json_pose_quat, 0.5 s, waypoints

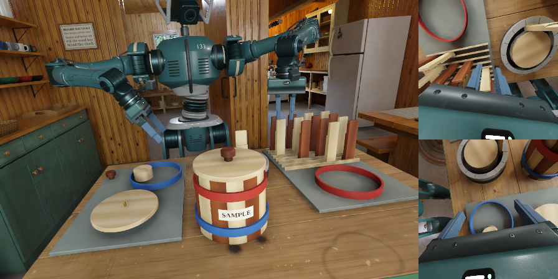R 441 -118 171, 0 55 -84, 100 1 0, 110. L 464 288 193, 0 -1 -100, -39 -92 2, 28. Base. Camera 1155 -17 372, -95 7 -32, 10 99 -8
{"right": {"position": [0.441, -0.118, 0.171], "rotation": [0.203, -0.676, -0.680, -0.200], "gripper": 0.110}, "left": {"position": [0.464, 0.288, 0.193], "rotation": [0.008, 0.979, -0.202, -0.001], "gripper": 0.028}, "base": [0.000, 0.000, 0.000]}

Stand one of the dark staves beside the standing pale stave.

{"left": {"position": [0.447, 0.337, 0.189], "rotation": [0.005, 0.877, -0.480, 0.001]}}
